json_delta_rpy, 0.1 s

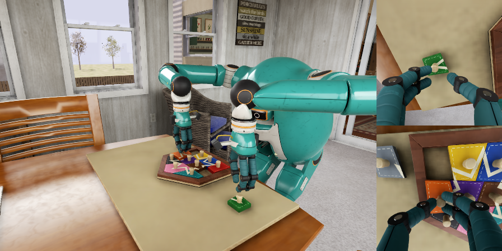R 507 -53 63, 0 0 -100, 1 100 0, 7, tips 0 -12 146, 12 12 147, -12 11 146. L 524 266 79, -1 0 -100, -35 -94 0, 25, tips 0 22 146, 12 -20 147, -12 -21 147. Base. Camera 942 640 403, -53 -79 -29, -83 56 0

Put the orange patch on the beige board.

{"right": {"position": {"x": 0.0, "y": -2.0, "z": 14.5}, "grip": 0.00}, "left": {"position": {"x": -5.7, "y": -14.2, "z": 4.4}}}
